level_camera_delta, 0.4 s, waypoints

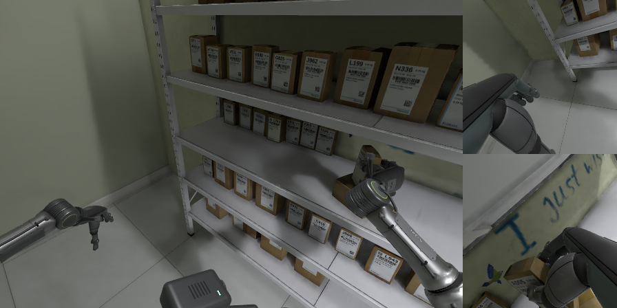R 457 447 657, 7 26 96, 100 0 -7, 31, tips 18 29 148, 25 78 149, 5 78 149, -15 77 145, -33 76 130. L -532 760 659, 0 100 0, 4 0 -100, 114, tips 18 13 147, 25 -124 148, 5 -124 149, -15 -125 145, -33 -123 122. Camera 1515, -1 52 85, 100 2 0

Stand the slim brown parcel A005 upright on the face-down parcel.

R499500488500500500509t500495500i500507500m500507500r500507500l500508500 L500500500500500500500
